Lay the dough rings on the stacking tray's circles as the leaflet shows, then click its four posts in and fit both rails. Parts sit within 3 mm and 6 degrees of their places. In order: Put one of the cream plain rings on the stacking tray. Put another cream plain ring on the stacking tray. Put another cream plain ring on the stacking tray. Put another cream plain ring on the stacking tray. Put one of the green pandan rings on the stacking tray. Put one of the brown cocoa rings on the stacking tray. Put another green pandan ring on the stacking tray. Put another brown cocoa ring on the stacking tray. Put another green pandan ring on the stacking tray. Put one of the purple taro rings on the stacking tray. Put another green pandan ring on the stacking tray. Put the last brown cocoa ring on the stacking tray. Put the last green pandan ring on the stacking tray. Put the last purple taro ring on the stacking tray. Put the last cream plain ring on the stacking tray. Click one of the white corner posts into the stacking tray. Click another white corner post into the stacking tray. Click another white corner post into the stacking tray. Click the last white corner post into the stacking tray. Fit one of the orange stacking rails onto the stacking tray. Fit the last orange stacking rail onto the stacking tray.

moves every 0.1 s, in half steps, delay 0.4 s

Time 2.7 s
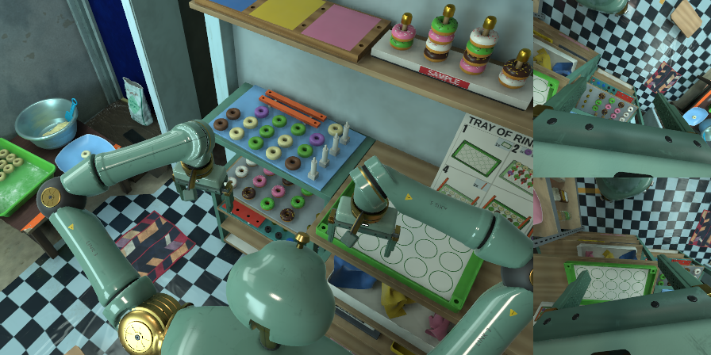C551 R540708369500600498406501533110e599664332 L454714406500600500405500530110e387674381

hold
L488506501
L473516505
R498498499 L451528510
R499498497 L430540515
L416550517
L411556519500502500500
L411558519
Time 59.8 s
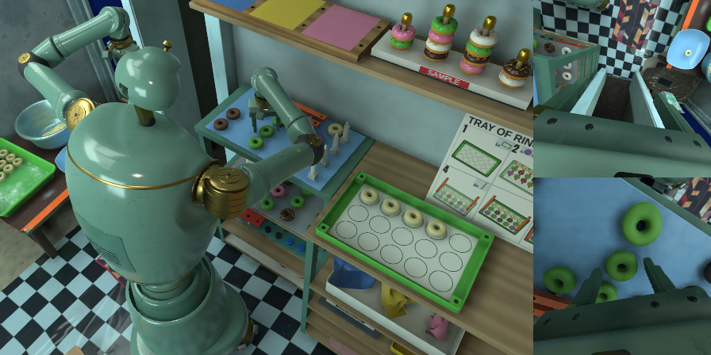C551 R488774525501600498400501497069e518730462 L370737564500600500416500555110e308700529

R501498498501500498480
R501498498
hold
hold
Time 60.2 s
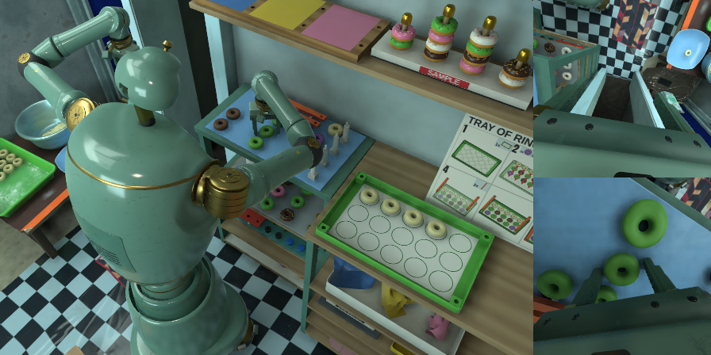C551 R488775525501600498400501497069e517731462 L370737564500600500416500555110e308700529

R500492500e499502502
R498478499500500500495e501492503
R500458496e508474502
R507434490
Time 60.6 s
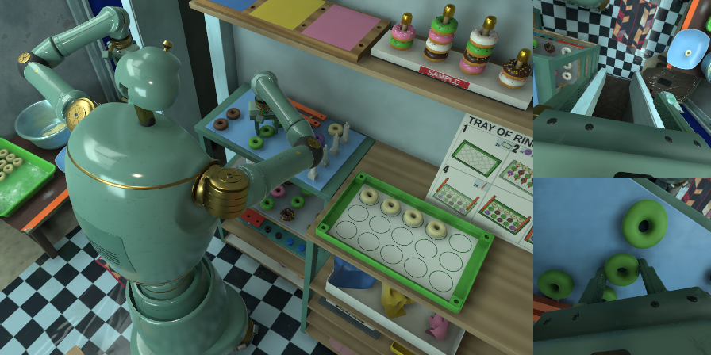C551 R488775525501600499400501497053e518731462 L370737564500600500416500555110e308700529

R512436484
R514456480499500502500
R512478484
R506490492
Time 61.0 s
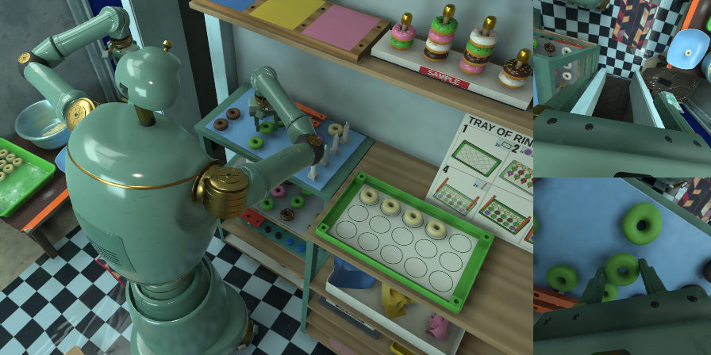C551 R488769525501600499400501497053e518728462 L370737564500600500416500555110e308700529

hold
hold
hold
R512490484
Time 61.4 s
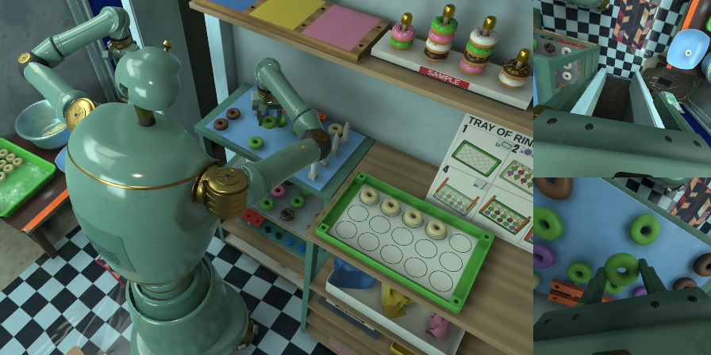C551 R491761522501600499400501497053e523721460 L370737564500600500416500555110e308700529

R527480467
R544470446
R556464429e550478433
R562460419e551478422
R563464415498498499500e547476416
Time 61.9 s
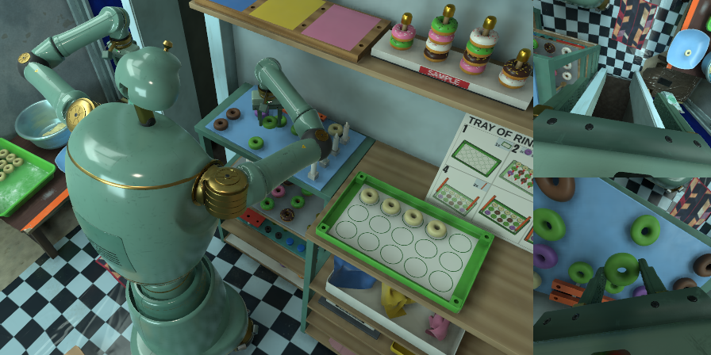C551 R493759519501600499400501497053e526719457 L370737564500600500416501555110e308700529

R566470414e542478409
R569476413e535484406
R570482410e527490398
R570486410e520492394
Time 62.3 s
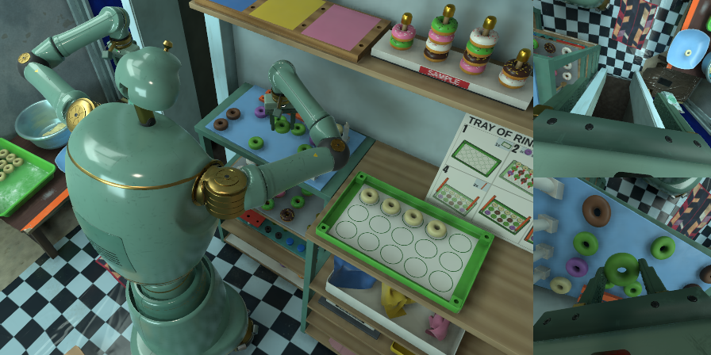C551 R505752504501600500400501497053e537715440 L370737564501600500416501555110e308700529

R573490409497498501500e513494395
R573494409e506496396
R569496411e498496399
R569496413e491494404
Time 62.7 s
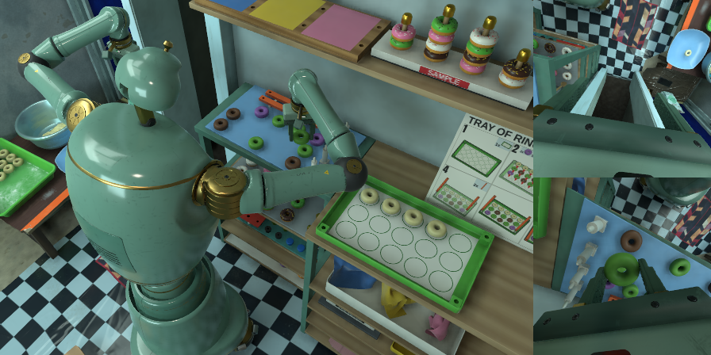C551 R518748488501600500400501496052e542713424 L370737564501600500416501555110e308700529

R571504412498498499500
R576514412
R573522413
R565530416
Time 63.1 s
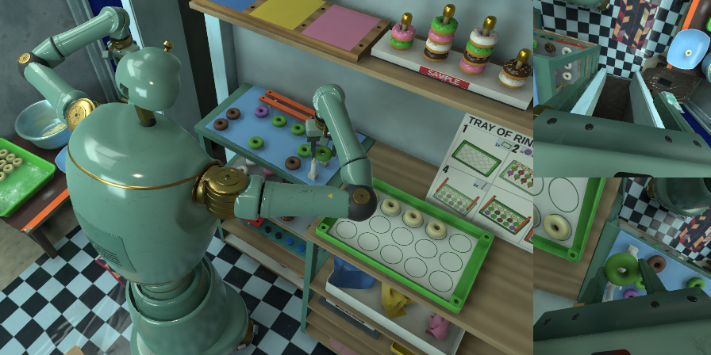C551 R535746466500600499400500495052e543711396 L370737564501600500416501555110e308700529

R552550434
R541572453
R523588476
R508594493
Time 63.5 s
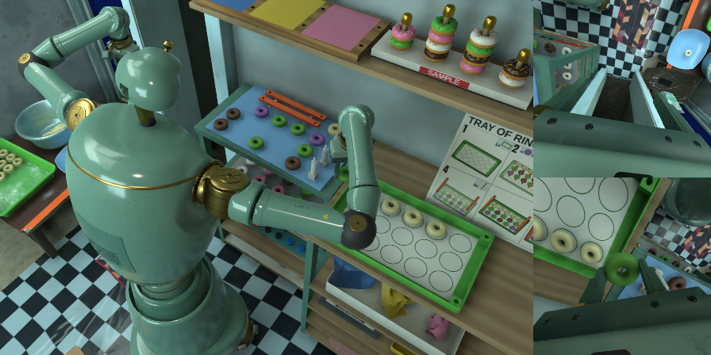C551 R551750448500600499400500494052e537709377 L370737564501600500416501555110e308700529

R500574500
R495546502
R495520502
hold
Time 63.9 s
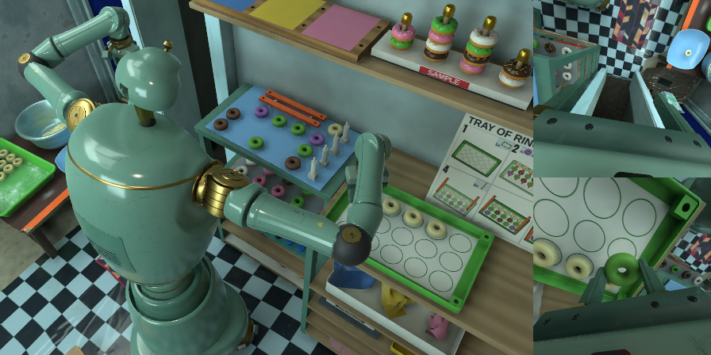C551 R558764439500600498400500494052e535707372 L370737564501600500416501555110e308700529

hold
hold
hold
hold
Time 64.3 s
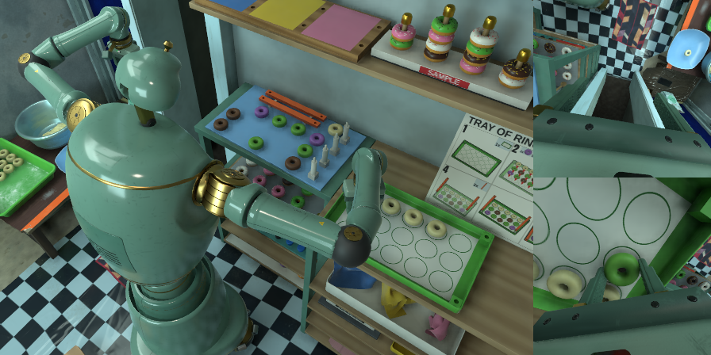C551 R558775439501600499400501494052e535709372 L370737564500600500416500555110e308700529

R498498499
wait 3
R499500497
R500502496500498500514
R500502496500498500512
hold
hold
R500496500
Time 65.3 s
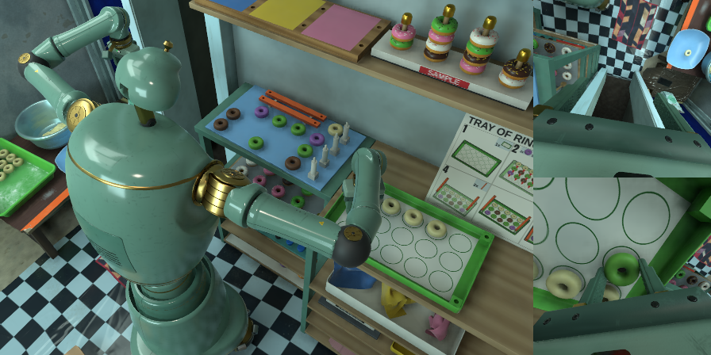C551 R558775439501600499400501494053e535709372 L370737564500600500416500555110e308700529

R500480500
R496458503
R485436513
R473426529500502500504
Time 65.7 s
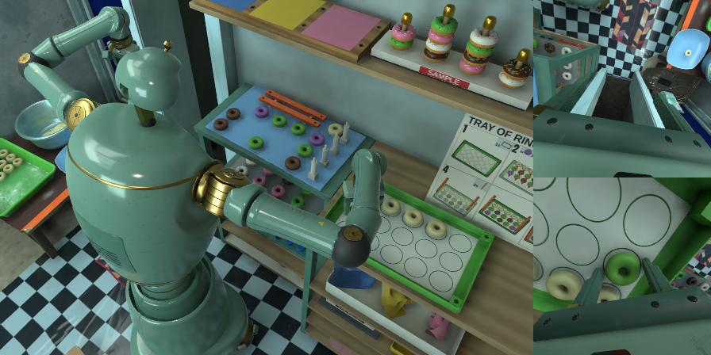C551 R558775439501600499400501493064e535709371 L370737564500600500416500555110e308700529

R454438549
R437458565
R429474574
R426482580
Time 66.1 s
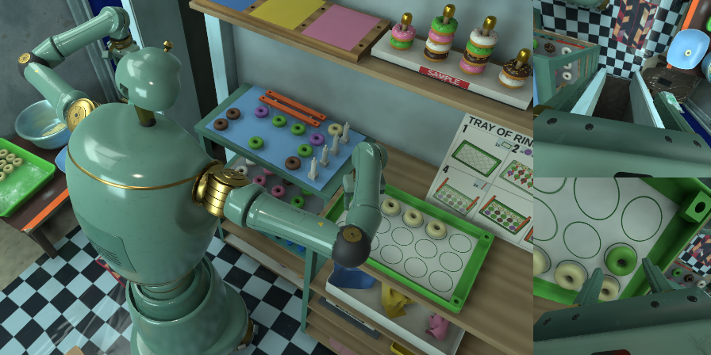C551 R556765441501600499400501494064e535708373 L370737564500600500416500555110e308700529

R427488582e523518591
R427494582
R427498582
R428502581
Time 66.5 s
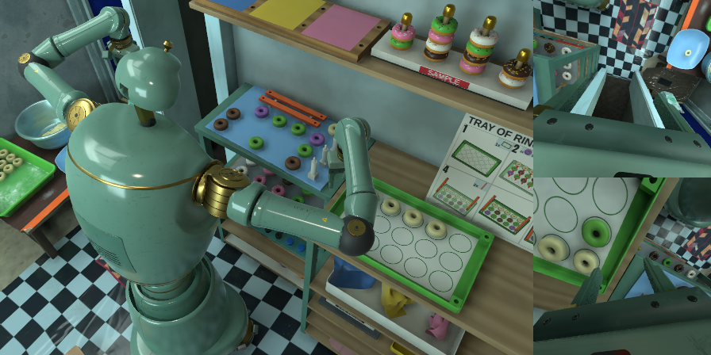C551 R542757455501600499400501494068e541714387 L370737564500600500416500555110e308700529

R427500578502502501500
R428498576
R429498574
R426498575e477502598
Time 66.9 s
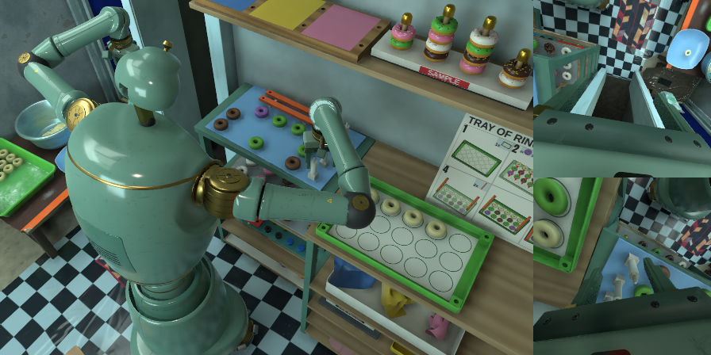C551 R528756471501600498400501494068e543716404 L370737564500600500416500555110e308700529

R425500577e468504598
R427500578e462502597
R426498580502502501500e455498594
R426498580e447498592
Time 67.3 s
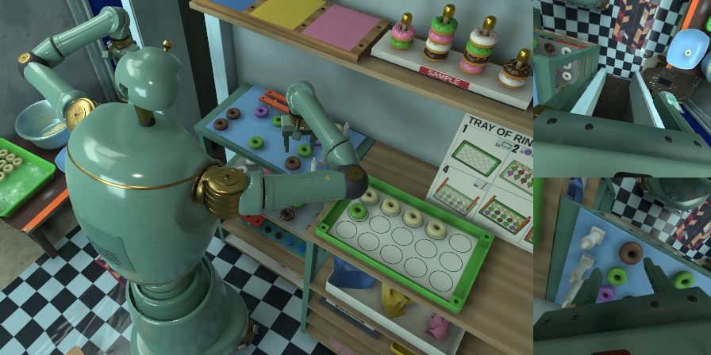C551 R511756490501600498400501495068e540716431 L370737564500600500416500555110e308700529

R426498580e441498585
R426502580e434502581
R428504581e428504576
R428506581e420504573
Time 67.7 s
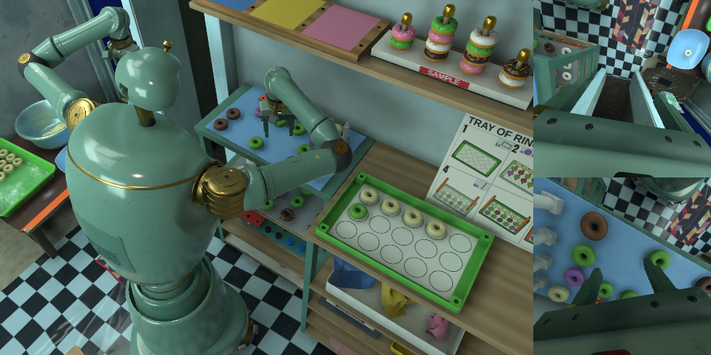C551 R494755507501600498400501496068e530715452 L370737564500600500416500555110e308700529

R426508580e414504567
R424510579502502501500e405506563
R427516578
R433522574
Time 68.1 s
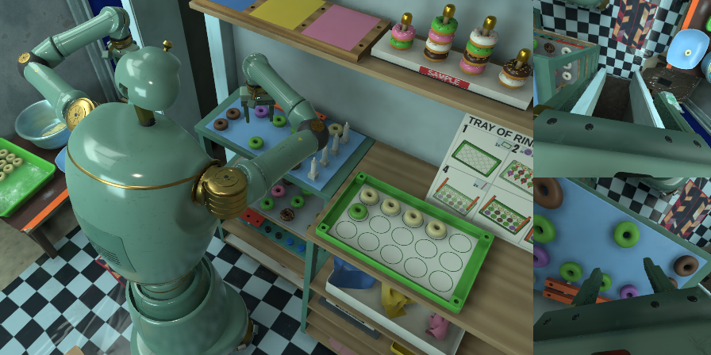C551 R478756525501600498400501496068e514715469 L370737564500600500416500555110e308700529

R449524555
R467522535
R487514518
hold
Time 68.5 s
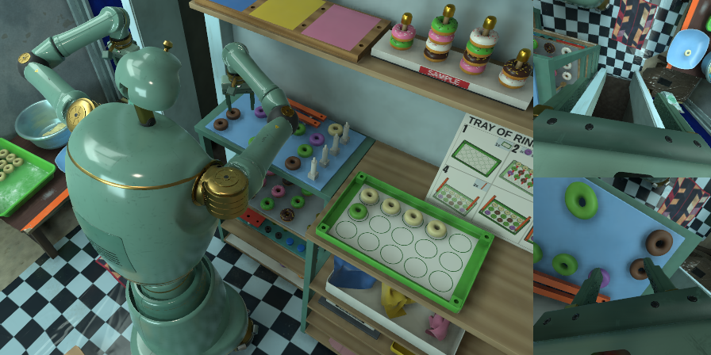C551 R462759542501600497400501497068e491715482 L370737564500600500416500555110e308700529

hold
hold
hold
hold
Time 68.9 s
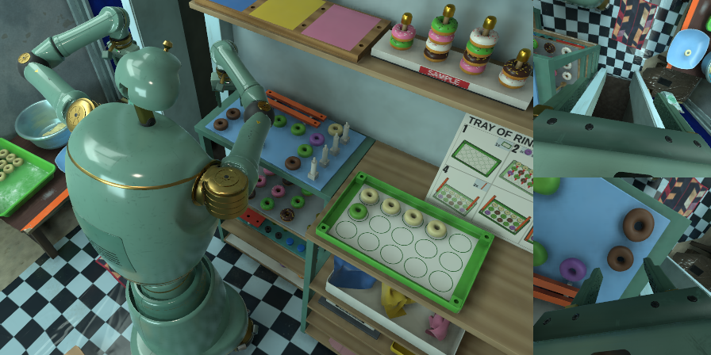C551 R456763549501600498400501497068e483716484 L370737564500600500416500555110e308700529

R502514501
R505530503
R506544501
R507552499
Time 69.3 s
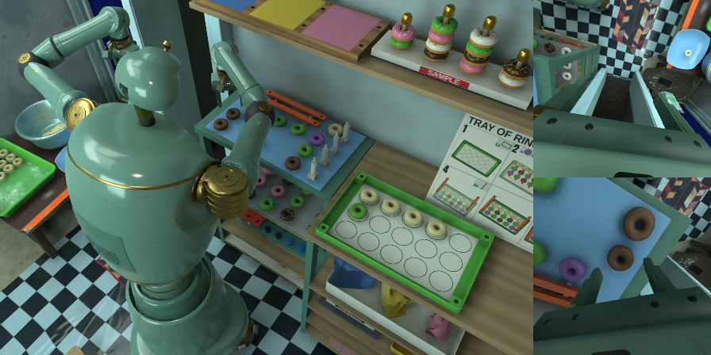C551 R456763549501600498400501497068e484716484 L370737564500600500416500555110e308700529

R504542500
R503524499
R498510499
hold
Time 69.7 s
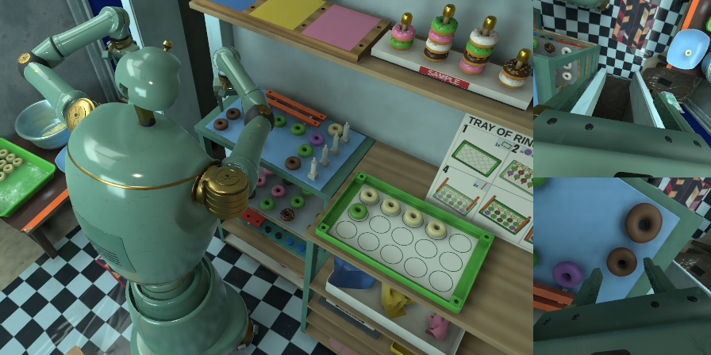C551 R457772549501600498400501497068e483721483 L370737564500600500416500555110e308700529

hold
R501498498503500499480
hold
R501498498500500500500
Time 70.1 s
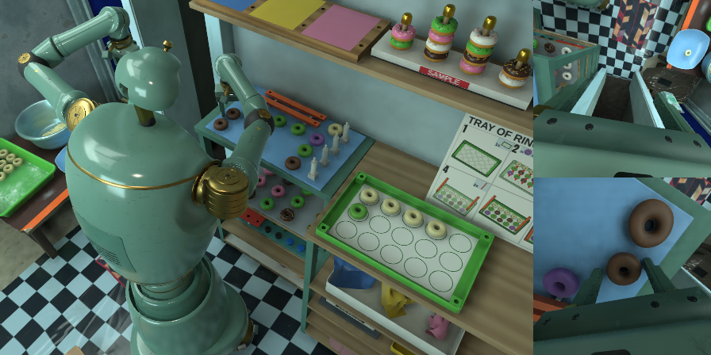C551 R457775549501600498400501497068e483723483 L370737564500600500416500555110e308700529

hold
R498496499
R498484499500500500494
R499468497
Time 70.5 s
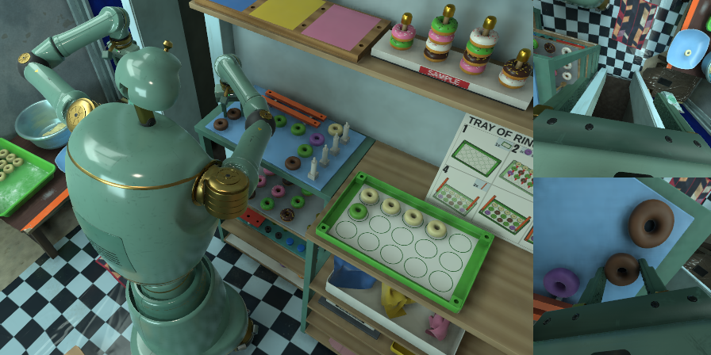C551 R458775549501600499400501497053e484723483 L370737564500600500416500555110e308700529

R503446493
R509434486
R515444483
R518466482
